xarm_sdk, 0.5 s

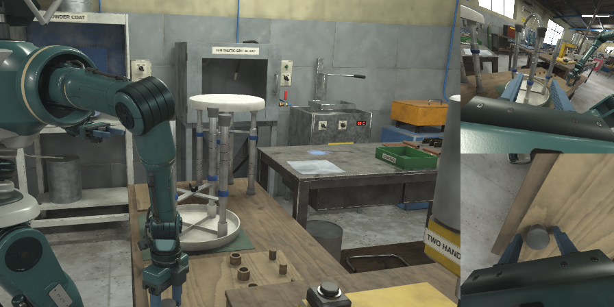R 110 -478 21, 0 0 -100, 99 12 0, 62. L 458 143 292, 12 -99 0, -99 -12 0, 56. Base. Camera -476 -1082 607, 78 58 -25, 60 -80 2
right.set_servo_cartesian([109.8, -478.0, 21.3, -180.0, 0.0, 96.9])
right.set_gripper_position(482)
left.set_servo_cartesian([458.4, 143.0, 292.1, -81.0, -89.8, 177.9])
left.set_gripper_position(430)
base.move(0.0, 0.0, 0.0)

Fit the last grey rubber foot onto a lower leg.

right.set_servo_cartesian([109.4, -476.4, 21.3, -180.0, 0.0, 96.9])
right.set_gripper_position(235)
left.set_servo_cartesian([458.4, 143.1, 292.2, -78.0, -89.8, 174.9])
